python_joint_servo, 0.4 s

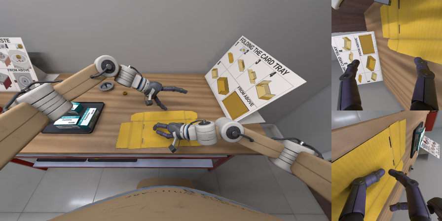R joints 38 26 -65 113 -34 -35 57, 355 41 26, 34 75 -56, 22 52 83, 7, tips 0 -12 146, 0 11 147. L joints 72 15 -65 68 -60 12 45, 470 -37 111, 1 -82 -58, 2 58 -82, 126, tips 0 74 146, 0 -74 147. Torso joints 497. Base. Head 0 52. Camera 94 1 510, 62 0 -78, 0 -100 0
right.servo_j([0.663, 0.460, -1.135, 1.980, -0.602, -0.604, 0.992])
right.gripper.move(0.007)
right.move_thumb(0.000, -0.012, 0.146)
right.move_index(0.000, 0.011, 0.147)
left.servo_j([1.250, 0.257, -1.142, 1.180, -1.039, 0.215, 0.788])
left.gripper.move(0.126)
left.move_thumb(0.000, 0.074, 0.146)
left.move_index(0.000, -0.074, 0.147)
torso.move(0.497)
base.move(0.000, 0.000, 0.000)
head.move(-0.001, 0.901)

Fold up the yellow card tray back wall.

right.servo_j([0.615, 0.478, -1.140, 1.933, -0.517, -0.522, 0.883])
right.gripper.move(0.018)
right.move_thumb(0.000, -0.023, 0.147)
left.servo_j([1.283, 0.161, -1.222, 0.895, -1.014, 0.346, 0.676])
left.move_thumb(0.000, 0.075, 0.146)
